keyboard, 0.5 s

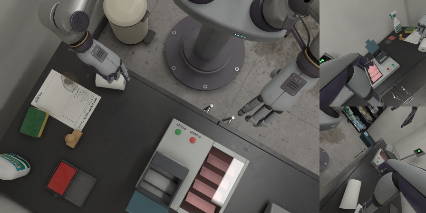R -158 855 188, -14 97 -21, 88 3 -47, 72, tips 17 -12 136, 28 115 137, 6 37 99, -11 30 88. L 250 686 94, 0 100 0, 59 0 81, 106, tips 17 12 136, 28 -115 137, 5 -116 138, -18 -116 134. Camera 1888, 0 100 9, 100 0 0

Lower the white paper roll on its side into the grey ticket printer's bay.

R> a12 f35 s8 k11 q12
